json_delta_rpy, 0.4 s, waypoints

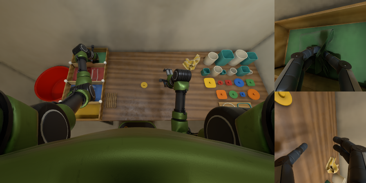R 494 -209 115, 72 12 -69, 70 -6 72, 65, tips 0 -42 146, 12 41 147, -12 41 147. L 717 392 39, 47 33 -82, 0 -93 -37, 0, tips 0 9 146, 12 -7 148, -12 -6 148. Base. Head 0 69. Camera 90 1 847, 36 0 -93, 0 -100 0

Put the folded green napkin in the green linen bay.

{"right": {"position": {"x": 0.0, "y": 0.2, "z": 0.0}, "thumb": {"thumb_x": 0.0, "thumb_y": -0.3, "thumb_z": 0.0}, "index": {"index_x": 0.0, "index_y": 0.0, "index_z": -0.1}, "middle": {"middle_x": 0.0, "middle_y": 0.4, "middle_z": 0.0}}, "left": {"position": {"x": 0.0, "y": -3.3, "z": -2.0}, "rotation": {"roll": -0.3, "pitch": 0.1, "yaw": 0.0}, "thumb": {"thumb_x": 0.0, "thumb_y": -12.0, "thumb_z": -6.0}, "index": {"index_x": 0.0, "index_y": 9.0, "index_z": -4.0}, "middle": {"middle_x": 0.0, "middle_y": 10.0, "middle_z": -5.0}}, "base": {"forward": 0.1, "left": 0.0, "turn_left": 0.0}, "head": {"pan": 0.0, "tilt": -0.1}}
